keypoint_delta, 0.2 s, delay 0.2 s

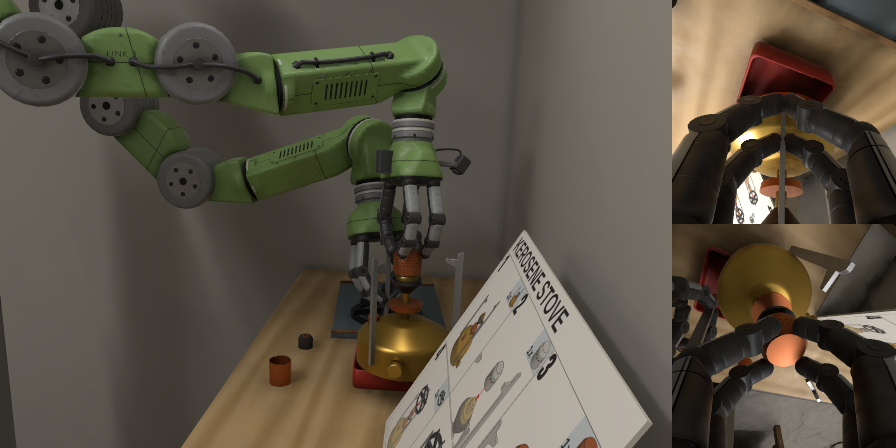R 106 225 842, -2 97 -22, 35 -20 -92, 8, tips 20 -9 143, 18 15 146, -18 17 147, -18 -17 146. L 80 327 926, 11 93 -36, 96 0 28, 0, tips 19 4 145, 18 -6 146, -18 -7 146, -18 6 147. Base. Camera 427, 0 22 97, 100 -2 0

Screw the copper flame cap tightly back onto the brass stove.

R499507500504498493498502507t499515491i500469482m500467481r500533482 L500499500t500476485i500534476m500537474r500462473
